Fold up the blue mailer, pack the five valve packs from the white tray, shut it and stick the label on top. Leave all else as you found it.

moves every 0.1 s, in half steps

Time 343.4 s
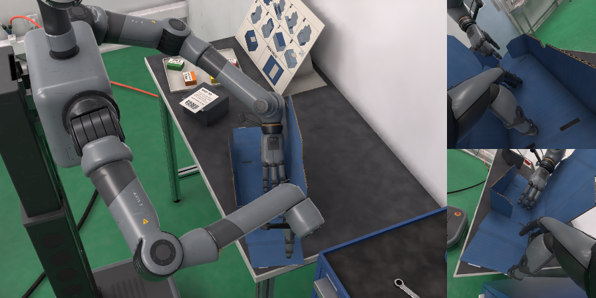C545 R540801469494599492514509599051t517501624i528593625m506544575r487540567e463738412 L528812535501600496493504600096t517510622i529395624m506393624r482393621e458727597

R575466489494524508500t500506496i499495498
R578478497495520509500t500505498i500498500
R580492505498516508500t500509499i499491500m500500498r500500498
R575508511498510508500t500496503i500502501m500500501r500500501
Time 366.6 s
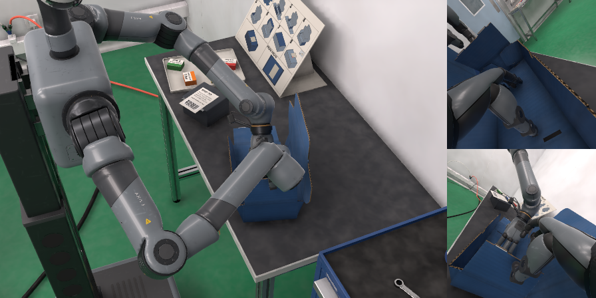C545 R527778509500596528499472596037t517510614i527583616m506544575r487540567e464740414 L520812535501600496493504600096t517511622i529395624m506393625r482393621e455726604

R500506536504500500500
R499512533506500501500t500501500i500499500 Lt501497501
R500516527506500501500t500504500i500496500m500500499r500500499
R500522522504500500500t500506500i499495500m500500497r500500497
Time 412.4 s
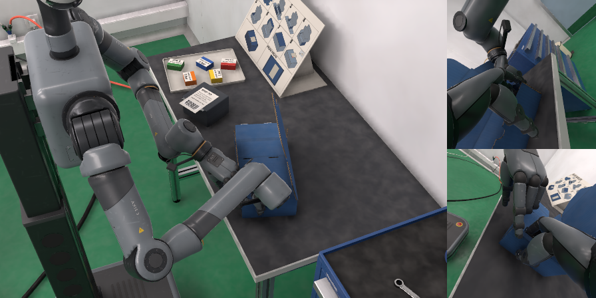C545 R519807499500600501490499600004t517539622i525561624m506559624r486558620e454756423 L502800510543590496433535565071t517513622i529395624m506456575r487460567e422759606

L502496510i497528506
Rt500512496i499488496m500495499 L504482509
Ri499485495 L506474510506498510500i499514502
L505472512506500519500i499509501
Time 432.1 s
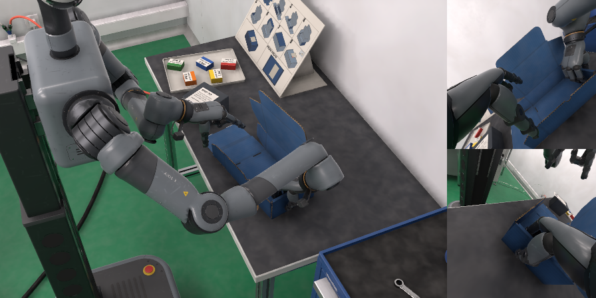C545 R538809503500600499428500569004t517539622i525562625m506558624r487555620e485746446 L494770539535592515414538466071t517513622i529395624m506456575r487460567e414767595

hold
hold
hold
R501504498
R501500498500498500500
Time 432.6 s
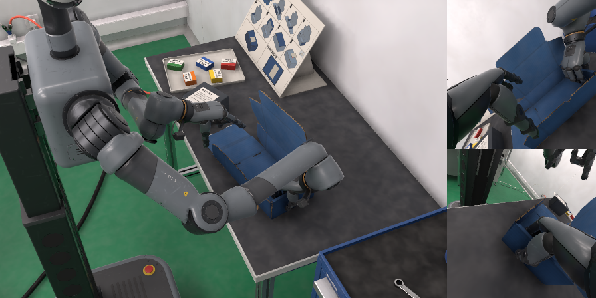C545 R538808503500600499428500569004t517539622i525562625m506558624r487555620e485747446 L495769539535592515414538466071t517513622i529395624m506456575r487460567e414767595

R502498496500496500500
R498496495
R495496493500494500500
R495496493500492500500
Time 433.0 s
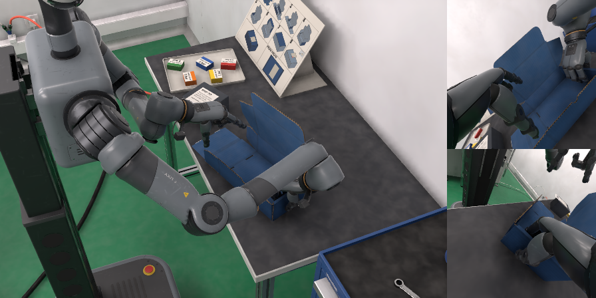C545 R538808502499600500425500566004t516539623i525561625m506559624r487556621e484746446 L495770539535592515414538466071t517513622i529395624m506456575r487460567e414767595

R497498492
R499500493500496500500t499514494i500490496r500497499
hold
R498502499
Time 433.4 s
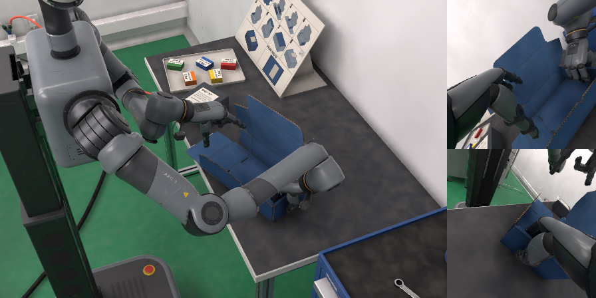C545 R537808501499600500424500565005t516538622i525560624m506559624r487556621e484746445 L495770539535592515414538466071t517513622i529395624m506456575r487460567e414767595

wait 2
R500500500
hold
Rt500511496i500493498m500497499
Rt500504499i500497500m500499500r500499500
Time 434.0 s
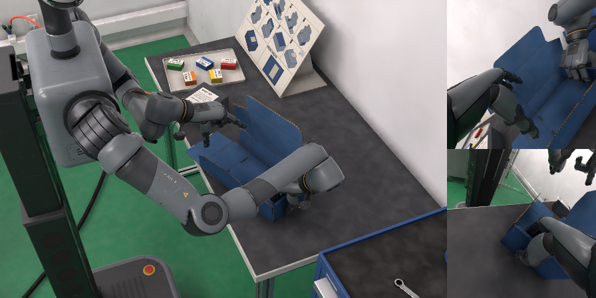C545 R537808501500600500424500565005t516538622i525560624m506559624r487556621e484746445 L495770539535592515414538466071t517513622i529395624m506456575r487460567e414767595

Rt500499500i500501500m500501500r500501500
Rt500499500i500501500m500501500
Rt500498500i500502500m500502500r500502500
Rt500498500i500502500m500503500r500503500
Rt500493500i501506500m500506500r499508500
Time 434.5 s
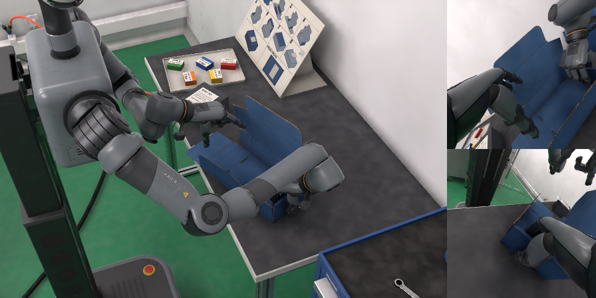C545 R537808501499600500424500565010t516535623i525563625m506561625r486558621e484746445 L495770539535592515414538466071t517513622i529395624m506456575r487460567e414767595

Rt500487501i501512500m500511500r499509500
Rt500484501i501514500m500514500r499512500
Ri501509500r499511500
Rt501493500r499510500
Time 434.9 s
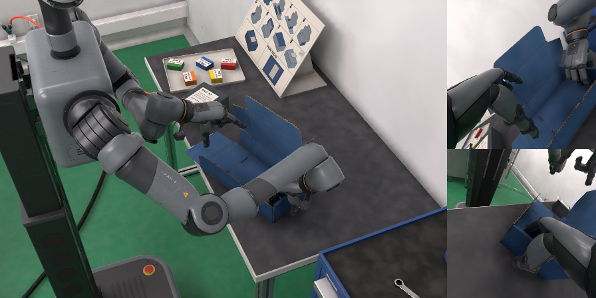C545 R537808501499600500424500565039t516520624i526576625m506575625r485571621e484746445 L495770539535592515414538466071t517513622i529395624m506456575r487460567e414767595

hold
Rt501498500
hold
Rt500499500
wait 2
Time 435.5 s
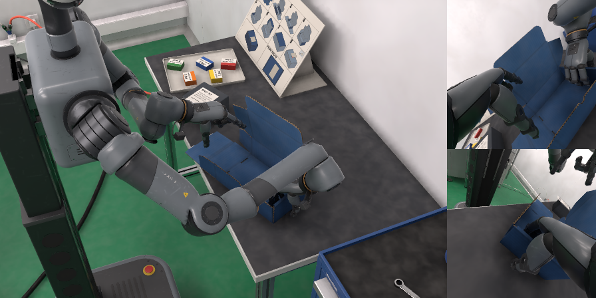C545 R537808501499600500424500565043t517517624i526577625m506577625r485577621e484746445 L495770539535592515414538466071t517513622i529395624m506456575r487460567e414767595

R500480500
R500458500
R498442499500506500500
R494436499500512500500t500499500i500501500m500501500r500501500
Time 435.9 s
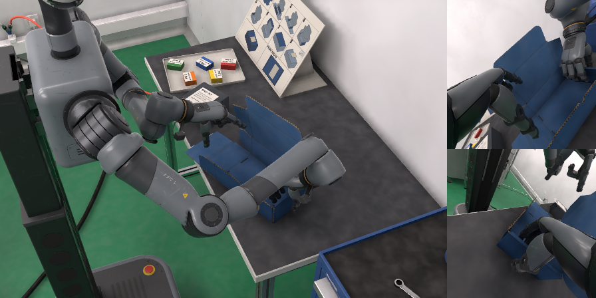C545 R537801501500600500425500566043t517517624i526577625m506577625r485577621e484745442 L495770539535592515414538466071t517513622i529395624m506456575r487460567e414767595

R487442498500522500500
R478456500500530500500t500498500i500501500m500502500
R474470503500534500500t500499500m500501500
R474478503500536500500
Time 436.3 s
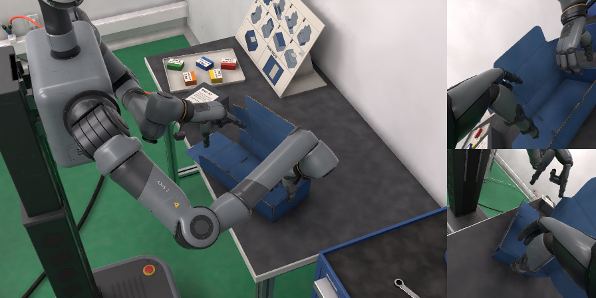C545 R533790501500600499440501580046t517515624i526578625m506578625r485578621e479745434 L495770539535592515414538466071t517513622i529395624m506456575r487460567e414767595

R475486505502534501500
R478494507502534501500
R482498509500534500500
R481498506500534500500
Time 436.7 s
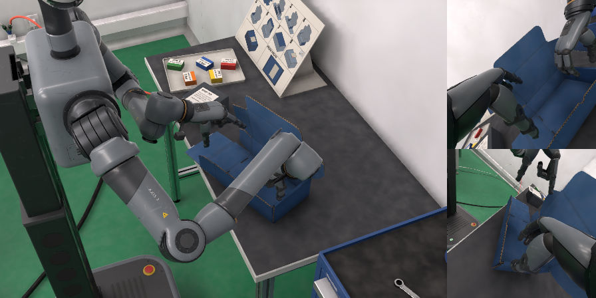C545 R529788503500600500463500593046t517515624i526578625m506578625r485578621e472748428 L495770539535592515414538466071t517513622i529395624m506456575r487460567e414767595

R481498506501534498500
R480498508501534498500
R481498511500534500500
R481498511500534500500
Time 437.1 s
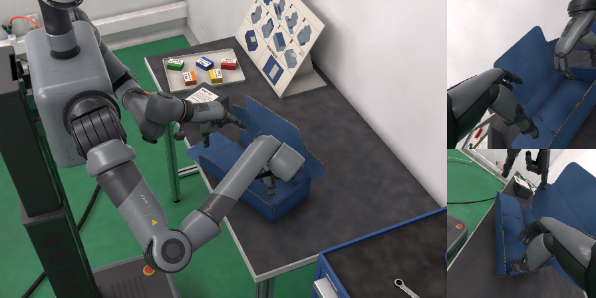C545 R525788504501600500488500599046t517515624i526578625m506578625r485578621e464750423 L495770539535592515414538466071t517513622i529395624m506456575r487460567e414767595

R479500510500534500500
R480502508500534500500
R480502508500534500500
R479500510500536500500
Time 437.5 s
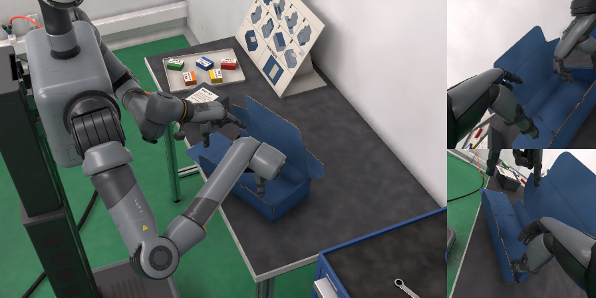C545 R520788506500600499514501599046t517515624i526578625m506578625r485578621e457753421 L495770539535592515414538466071t517513622i529395624m506456575r487460567e414767595

R480498512500536500500
R480498512500534500500
R479500514501532498500
R478502513501534498500
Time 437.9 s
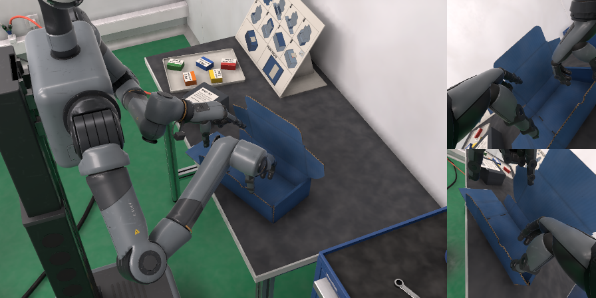C545 R516788509500600500540500592046t517515624i526578625m506578625r485578621e449757421 L495770539535592515414538466071t517513622i529395624m506456575r487460567e414767595

R477506515500534500500
R473512518500534500500
R472522519500534500500
R475532519500532500500t500503500i500497500m500497500r500498500
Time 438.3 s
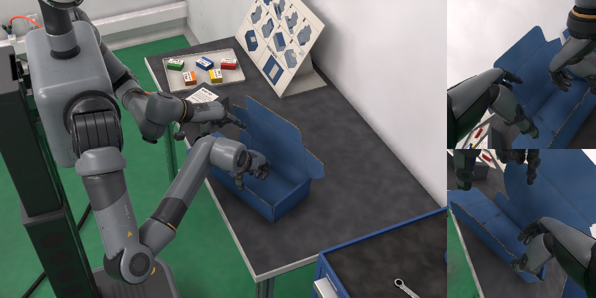C545 R511790512500600500563500578046t517515624i526578625m506578625r485578621e441762425 L495770539535592515414538466071t517513622i529395624m506456575r487460567e414767595

R484550514500526500500t500505500m500498500r500497500
R494564508500518500500t500502500i500498500m500498500r500498500
R498560504t500503500i500498500m500499500r500497500
R500548500t500509498i500494499m500496499
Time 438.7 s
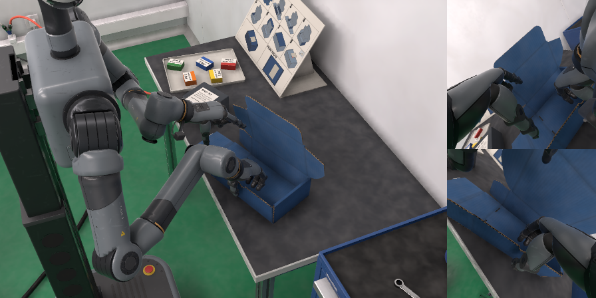C545 R509802514500600500573500568040t517519624i526575625m506576625r485575621e434766430 L495770539535592515414538466071t517513622i529395624m506456575r487460567e414767595

R500526500t500501500i500499500m500499500
Rt500507499i500496500m500497500
R500500500t500497501i500502501m500500501
Ri500501500m500499500
hold
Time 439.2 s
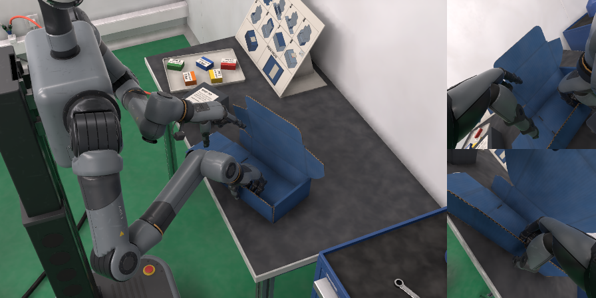C545 R509806514500600500573500568035t517522624i526573625m506573625r485574621e433766430 L495770539535592515414538466071t517513622i529395624m506456575r487460567e414767595

R500500500t500498500
Rt500505500i500495500m500495500r500495500
R498500499
Rm500495500
Rt500504500i500495500m500495500r500495500
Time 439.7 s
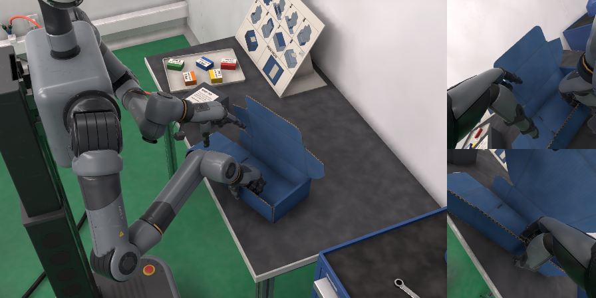C545 R509806514500600500573500568026t517526624i525569625m506568625r485569621e433766430 L495770539535592515414538466071t517513622i529395624m506456575r487460567e414767595

Rt500504500i500495500m500495500
Rt500504500i500495500m500495500r500496500
Rt500504500i499495500m500495500r500495500
Rt500505500i500495500m500495500
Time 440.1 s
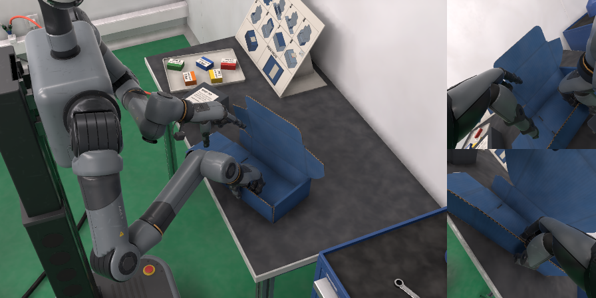C545 R509806514500600500573500568016t517530624i525563625m506562625r486564621e433766430 L495770539535592515414538466071t517513622i529395624m506456575r487460567e414767595

R500504500t500505500i499495500m500495500r500495500
Rt500505500i499494500m500495500r500495500
Rt500505500i499494500m500495500r500495500
Rt500505500i499494500m500495500r500495500
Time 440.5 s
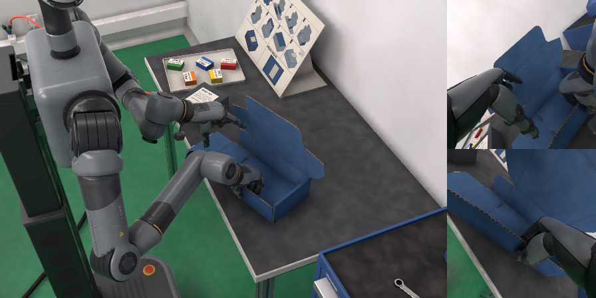C545 R509806514500600500573500568004t517536624i524556625m506556625r486558621e433766430 L495770539535592515414538466071t517513622i529395624m506456575r487460567e414767595

Rt500505500i500495500m500495500r500495500
Rt500505498i500497498m500499499r501492500
R498502499t501513495i499493497m500497498 L510502516500506500500
Rt502520491i499489494m500495496r500497499 L527508543500516500500e485482555
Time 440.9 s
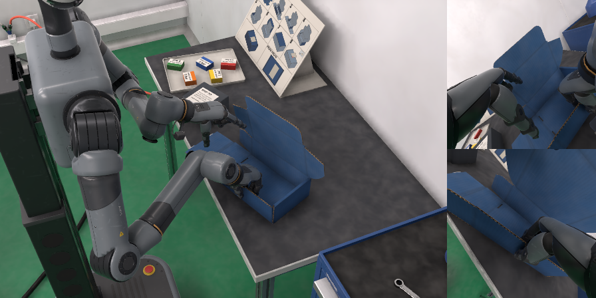C545 R509806514500600500573500569000t517537624i524553625m506554625r487552622e433766430 L496770540536592514414538467071t517513622i529395624m506456575r487460567e413767597

R500502500t503520491r500496498 L532506552500516500500e485476560
R499504502t503521491i499488495m500494497 L527496539498508499500e494482538
R500504500t503520492i499489496m500495498r500497499 L517494520
L508496506
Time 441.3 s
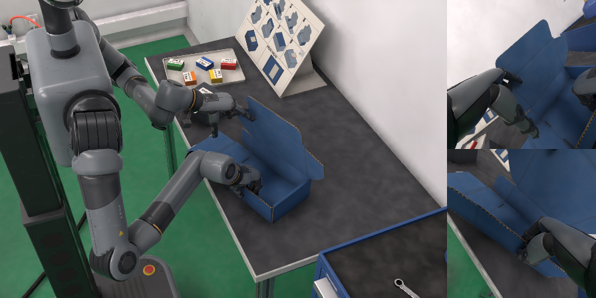C545 R509807514500600500573500569000t517538623i524553624m506553624r487552621e433766430 L502770548537592511411538473071t517513622i529395624m506456575r487460567e412763605

hold
hold
hold
hold
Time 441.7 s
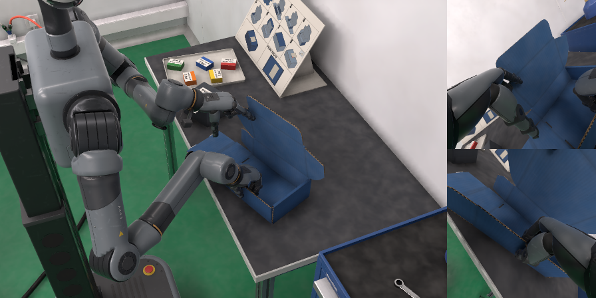C545 R509806514500600500573500569000t517539623i524553625m506553624r487552621e433766430 L502770548537592511412538473071t517513622i529395624m506456575r487460567e412763606

hold
L498500499
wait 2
Rr500496498
hold
L502500501
R498506499 L515496514
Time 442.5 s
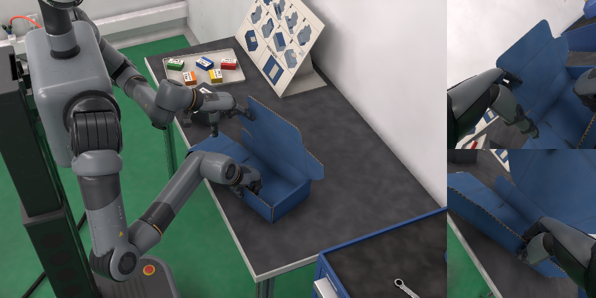C545 R509806514500600500573500569000t517539623i524553625m506553624r487552621e433766430 L502770548537592511412538473071t517513622i529395624m506456575r487460567e412763606

L530492529
L539494538i500499500
L541498539
L543502540
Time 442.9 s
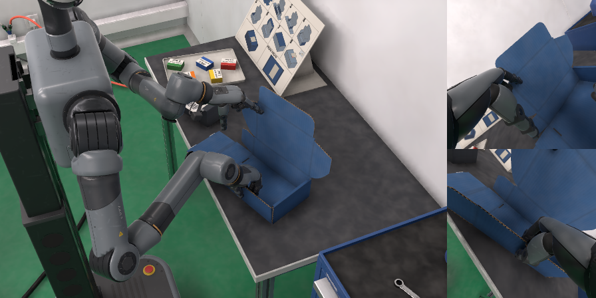C545 R509807514501600500573499569000t517539623i524553625m506553624r487552621e433766430 L509769555536592511411538474071t517513622i529396624m506456575r487460567e413761608

L543506540e508484520
L540512541i500497499
L538518540500500500500
L537522537
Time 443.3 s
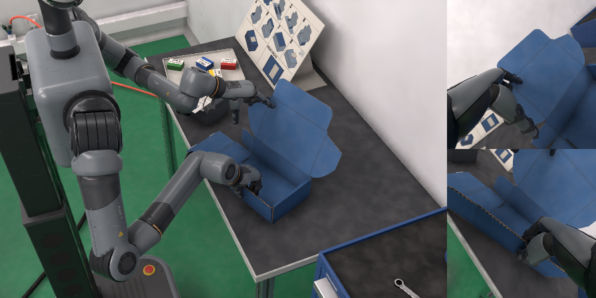C545 R509806514501600500573499569000t517539623i524553625m506553624r487552621e433766430 L518771564536593511411538474071t517513622i529395624m506456575r487460567e414758612

L533524532
L519516521i500497499
L507506508
hold
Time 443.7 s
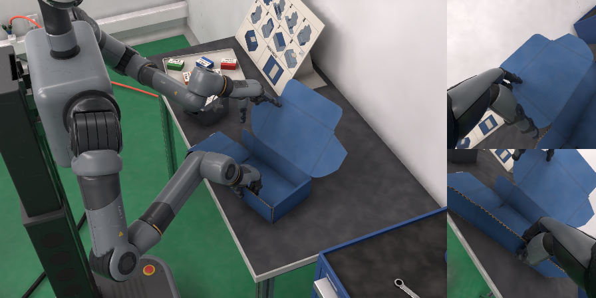C545 R509807514501600500573499569000t517539623i524553625m506553624r487552621e433766430 L522774568537592511411538474072t517513622i529394624m506456575r487460567e414758613

hold
L491492491497502501500
L478484482495504502500
L463478472491508504500
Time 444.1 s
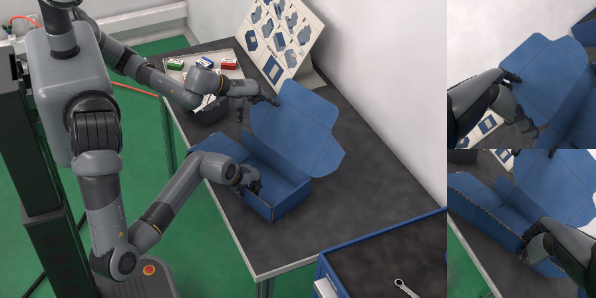C545 R509807514501600500573499569000t517539623i524553625m506553624r487552621e433766430 L519772566536593508411537475072t517513622i529392623m506456575r487460567e413758613

L451476464488512505500i500501500e479500510
L441482461487514504500e471500512
L437492466486514506500i500501501e460502513
L438502482485516508500e448496518
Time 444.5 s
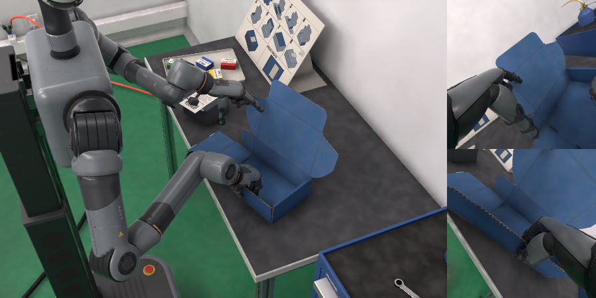C545 R509807514501600500573500569000t517539623i524553625m506553624r487552621e433766430 L506769558533594494407531481072t517513622i529393623m506456575r487460567e406758615

Rt504520493m500496499 L442508500482518509500i500501501e438486529
L446520518480518512500e426474539
L449534530479518514500
L457542536480518512500
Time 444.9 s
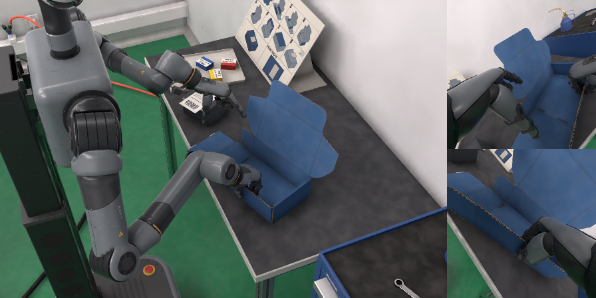C545 R509806514501600500573499569000t517539623i524553625m506553625r487552621e433766430 L494775561522595477403521490071t517513622i529395624m506456575r487460567e391753623

L464546540481518511500
L474550547483516512500
L481552551484514510500
L490542542487510507500
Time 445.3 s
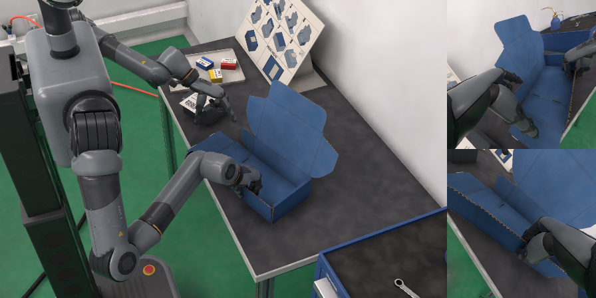C545 R509806514501600500573499569000t517539624i524553625m506553625r487552621e433766430 L488785571512592463401513500071t517513622i529395624m506456575r487460567e379742631

L495530531493508505500
L501514516
L500506504
L500502500
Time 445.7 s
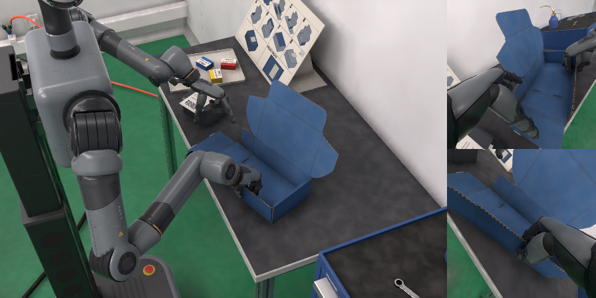C545 R509806514501600500573499569000t517539623i524553625m506553625r487552621e433766430 L488788574510592461401511502071t517513622i529395624m506456575r487460567e379737633

L500500500
L501500503
L505506512
L508514524500502500500
L518524536500504500500
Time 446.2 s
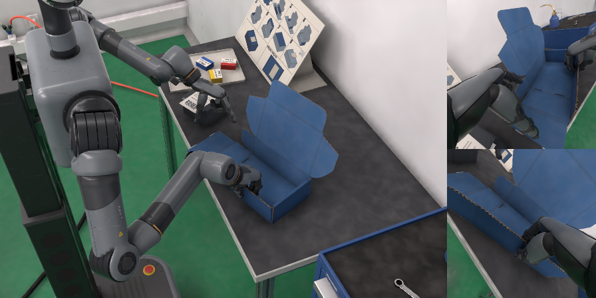C545 R509806514501600500573499569000t517539623i524553625m506553625r487552621e433766430 L488790576509592461401511503071t517513622i529395624m506456575r487460567e379736634

L527530540500504500500
L536536536500504500500
L542538528
L540542514
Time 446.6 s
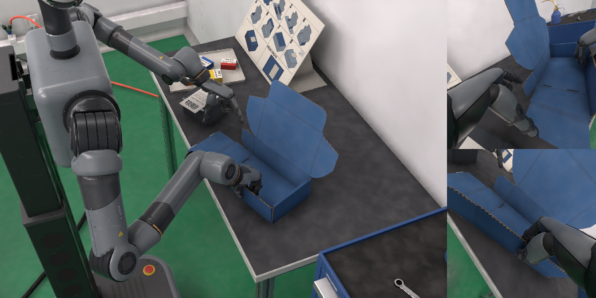C545 R509806514501600500573499569000t517539624i524553625m506553625r487552621e433766430 L496797584508592461401511506071t517513622i529395624m506456575r487460567e386735635

L534546499
L520542492
L507534490
L500520496
